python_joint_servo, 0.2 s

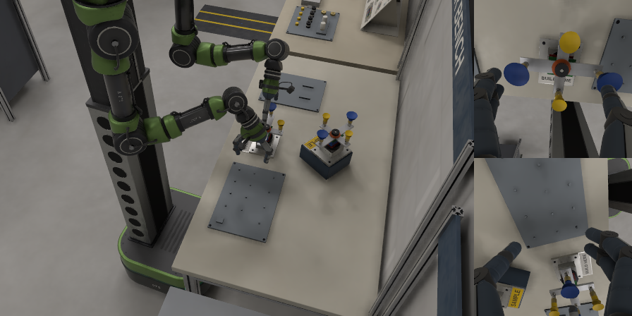R joints -38 -9 114 -27 -76 -136, 402 -33 177, 0 0 -100, -99 11 0, 85, tips 0 -52 145, 12 50 146, -12 50 147. L joints 8 -11 117 41 -105 98, 387 194 183, -1 1 -100, 8 -100 -1, 126, tips 0 75 146, 12 -74 146, -12 -74 146. Torso joints 841. Base. Camera 709 -1020 1374, -22 61 -76, 94 35 1
right.servo_j([-0.658, -0.159, 1.996, -0.474, -1.322, -2.378])
right.gripper.move(0.085)
right.move_thumb(0.000, -0.052, 0.145)
right.move_index(0.012, 0.050, 0.146)
right.move_middle(-0.012, 0.050, 0.147)
left.servo_j([0.133, -0.194, 2.048, 0.711, -1.825, 1.716])
left.gripper.move(0.126)
left.move_thumb(0.000, 0.075, 0.146)
left.move_index(0.012, -0.074, 0.146)
left.move_middle(-0.012, -0.074, 0.146)
torso.move(0.841)
base.move(0.000, 0.000, 0.000)

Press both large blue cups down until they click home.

right.move_thumb(0.000, -0.052, 0.146)
right.move_index(0.012, 0.050, 0.147)
left.servo_j([0.085, -0.202, 2.028, 0.711, -1.772, 1.732])
left.move_index(0.012, -0.074, 0.147)
